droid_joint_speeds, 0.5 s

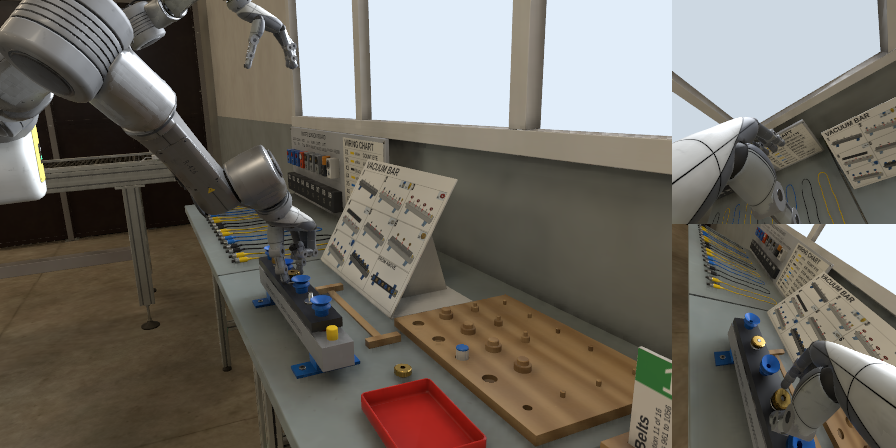R joints 41 98 -80 126 41 -18 43, 496 -417 96, 0 0 -100, 88 48 0, 21, tips 14 25 134, 16 77 135, 6 47 78, -11 43 70. L joints 110 37 -67 70 -103 90 -123, 674 -30 506, 0 0 -100, -100 0 0, 104, tips 9 10 133, 25 -112 135, 6 -113 135, -11 -113 131. Torso joints 766. Camera 85 -1242 415, 51 82 -24, 84 -54 -5

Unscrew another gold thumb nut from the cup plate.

[-0.21, -0.23, 0.29, 0.28, -0.53, -1.41, 1.72, 0.80, 0.000, 0.000, 0.000, 0.000, 0.000, 0.000, 0.001, -0.001, 0.002, 0.000, 0.000, 0.000, 0.01, 0.00, 0.00, -0.02, 0.01, 0.01, -0.02, 0.00, 0.000, 0.000, 0.000, 0.000, 0.000, 0.000, 0.000, 0.000, 0.000, 0.000, 0.000, 0.000, -0.010]
